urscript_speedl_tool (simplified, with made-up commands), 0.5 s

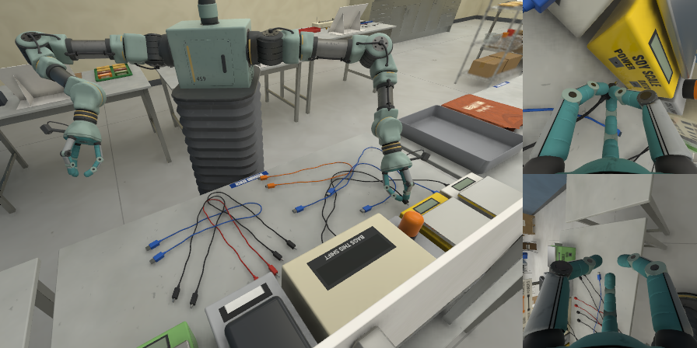R -559 446 585, -6 67 -74, 5 74 67, 27, tips 0 -21 146, 19 11 147, -18 11 147. L 448 612 606, 17 71 -68, 17 -71 -69, 4, tips 0 6 144, 11 -4 146, -12 -4 146. Base. Camera 670, -3 63 77, 100 4 0

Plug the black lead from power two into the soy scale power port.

right: speedl(in_tool([0.000, 0.000, 0.000, 0.00, 0.00, 0.00]), a=5)
right: rq_move(207)
right: set_thumb([0.000, 0.000, 0.000])
right: set_index([0.000, 0.000, 0.000])
right: set_middle([0.000, 0.000, 0.000])
left: speedl(in_tool([0.013, 0.001, 0.007, -0.07, 0.18, -0.18]), a=5)
left: rq_move(250)
left: set_thumb([0.000, 0.002, 0.002])
left: set_index([-0.002, -0.002, 0.000])
left: set_middle([0.002, 0.000, 0.000])
set_base([0.000, 0.000, 0.000])
